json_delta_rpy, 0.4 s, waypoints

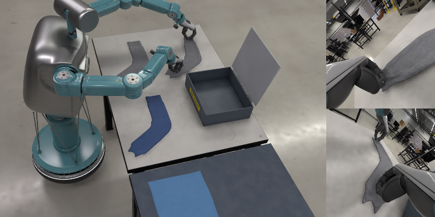R 652 58 14, 0 0 -100, 77 63 0, 0, tips 17 47 118, 21 56 122, 4 61 122. L 761 355 14, 0 0 -100, -99 -15 0, 0, tips 16 -45 119, 20 -58 123, 4 -61 122. Base. Camera 419 -1426 1379, 9 66 -75, 100 -6 6

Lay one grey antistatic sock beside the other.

{"right": {"position": {"x": 2.0, "y": 3.6, "z": 0.4}, "grip": 0.14, "thumb": {"thumb_x": -1.4, "thumb_y": -14.0, "thumb_z": 6.8}, "index": {"index_x": -0.1, "index_y": 7.6, "index_z": 2.9}, "middle": {"middle_x": 0.0, "middle_y": 3.8, "middle_z": 2.8}}, "left": {"position": {"x": -0.1, "y": -0.9, "z": 0.2}, "thumb": {"thumb_x": 0.0, "thumb_y": -1.0, "thumb_z": 1.0}, "index": {"index_x": 0.6, "index_y": 6.3, "index_z": -0.7}, "middle": {"middle_x": 0.0, "middle_y": 2.9, "middle_z": 0.9}}, "base": {"forward": 0.0, "left": -0.1, "turn_left": 0.0}}
